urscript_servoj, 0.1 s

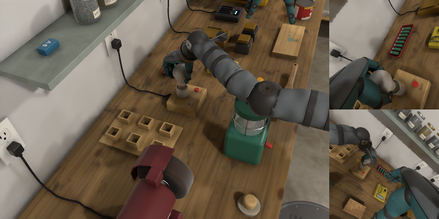R joints 121 42 -74 115 -89 103 -107, 392 -105 341, 0 0 -100, 100 0 0, 96, tips 15 -12 123, 21 106 124, 4 106 125, -13 107 122, -28 104 102. L joints 86 4 -78 43 75 -58 3, 630 -19 124, 1 3 -100, -82 57 1, 36, tips 16 -22 123, 22 -74 125, 4 -73 125, -12 -68 122, -27 -70 109. Torso joints 781. Camera 306 705 786, 34 -61 -72, -90 -42 -7
servoj([2.1144, 0.7277, -1.2963, 2.0037, -1.5559, 1.7895, -1.8750]) # right
rq_move(0) # right
set_thumb([0.015, -0.012, 0.123]) # right
set_index([0.021, 0.106, 0.124]) # right
set_middle([0.004, 0.106, 0.125]) # right
set_ring([-0.013, 0.107, 0.122]) # right
set_little([-0.028, 0.104, 0.102]) # right
servoj([1.4999, 0.0780, -1.3683, 0.7435, 1.3122, -1.0098, 0.0468]) # left
rq_move(159) # left
set_thumb([0.016, -0.022, 0.123]) # left
set_index([0.022, -0.074, 0.125]) # left
set_middle([0.004, -0.073, 0.125]) # left
set_ring([-0.012, -0.068, 0.122]) # left
set_little([-0.027, -0.070, 0.109]) # left
set_torso([0.781])

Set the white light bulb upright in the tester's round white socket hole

servoj([2.1144, 0.7277, -1.2964, 2.0027, -1.5558, 1.7898, -1.8755]) # right
servoj([1.4907, 0.0815, -1.3689, 0.7484, 1.3074, -1.0026, 0.0484]) # left
rq_move(198) # left
set_thumb([0.016, -0.031, 0.122]) # left
set_index([0.021, -0.067, 0.124]) # left
set_middle([0.004, -0.070, 0.124]) # left
